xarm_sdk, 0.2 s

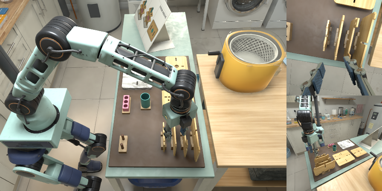R 590 -91 210, 0 0 -100, 90 44 -1, 51. Base. Camera 515 -478 953, -6 61 -79, 100 3 -5
arm.set_servo_cartesian([590.0, -90.6, 210.4, -179.7, 0.1, 115.9])
arm.set_gripper_position(314)
base.move(0.0, 0.0, 0.0)

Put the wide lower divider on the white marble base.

arm.set_servo_cartesian([620.9, -69.5, 194.4, -180.0, -0.3, 106.9])
arm.set_gripper_position(257)
base.move(-0.2, 0.1, 0.0)
